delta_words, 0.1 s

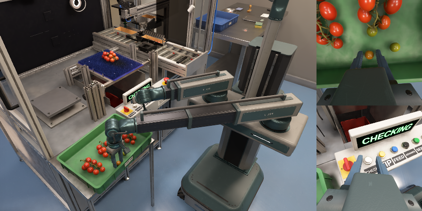R -137 832 1088, -29 66 69, 92 0 38, 34. L -197 913 692, -1 100 1, 57 0 82, 33. Camera 935, 0 62 78, 100 0 0

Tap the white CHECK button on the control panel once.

R right 0 tipaway 0 L right 0
